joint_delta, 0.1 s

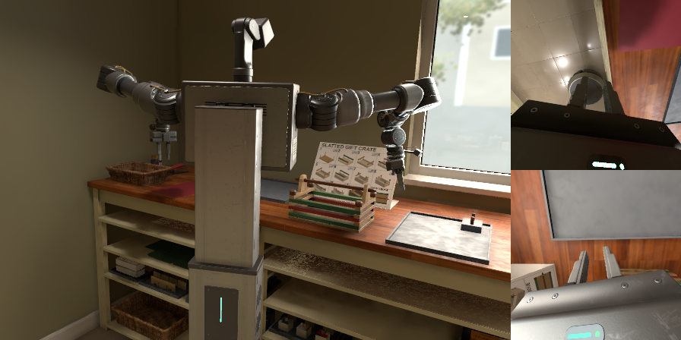R joints 116 64 -137 98 -75 -3 40, 435 -584 150, -4 -24 -97, -99 15 1, 28. L joints 123 62 -129 114 -75 9 2, 438 455 212, 0 0 -100, 71 -71 0, 29. Torso joints 874. Base. Camera -1238 -305 515, 96 19 -19, 20 -98 3

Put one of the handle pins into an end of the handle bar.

R480539514415491475420500 L499500500500501499500500 B500500500
